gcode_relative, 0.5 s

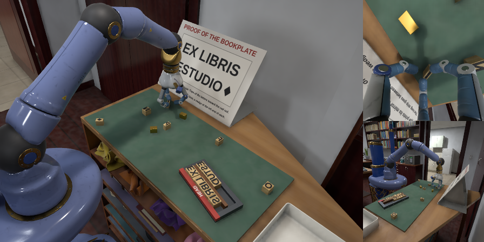R 604 144 26, 0 0 -100, -66 75 0, 27, tips 0 -21 132, 20 11 133, -19 10 133. Base. Camera 55 -555 642, 51 59 -62, 77 -64 4

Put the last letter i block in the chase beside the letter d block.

G91 G1 X-0.1 Y-0.5 Z12.4 A0.0 B0.0 C0.0 S9.2
M100 (thumb) 0.0 3.1 -1.5
M100 (index) -3.4 -1.8 -2.3
M100 (middle) 3.4 -1.7 -2.6
